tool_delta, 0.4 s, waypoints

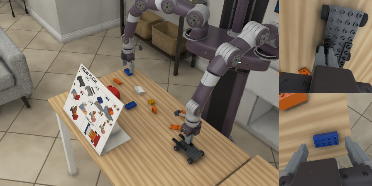R -60 1109 1622, 0 100 0, -52 0 85, 88. L 265 1109 980, 0 100 0, -79 0 -61, 9. Base. Camera 1159, 1 63 77, 100 -1 0

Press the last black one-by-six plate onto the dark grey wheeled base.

R501500500500500500500 L501501501499501500491 B500500500
